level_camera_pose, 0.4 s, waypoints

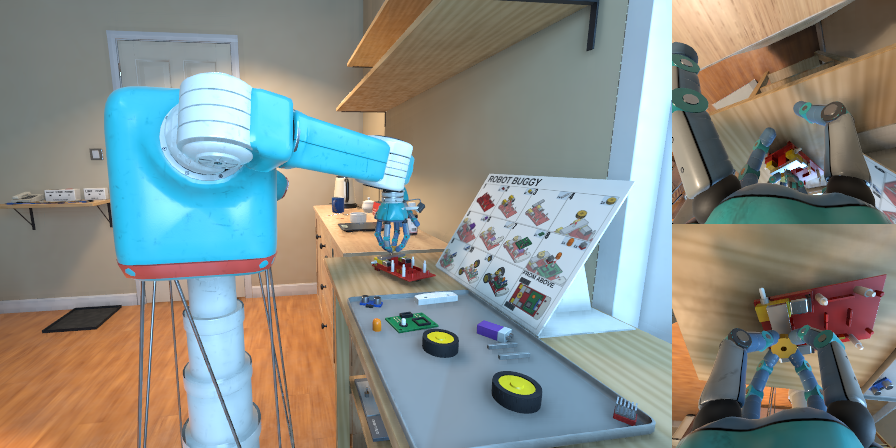R 152 233 943, 0 100 0, -47 0 -88, 18, tips 0 -16 122, 16 0 122, 0 15 122, -15 0 122. L 188 200 1114, 0 100 0, 85 0 53, 33, tips 0 23 123, 95 0 109, 0 -23 123, -100 0 105. Base. Camera 1111, 0 17 98, 100 1 0
R538558486500600500453500412018t500500500i500500500m500500500r500500500 L547550529500600500585500553033t500500500i500500500m500500500r500500500 B500500500

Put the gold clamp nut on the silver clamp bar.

R538559486500600500453500412003t500524484i466500474m500466473r535500472 Lt500500499i503500497
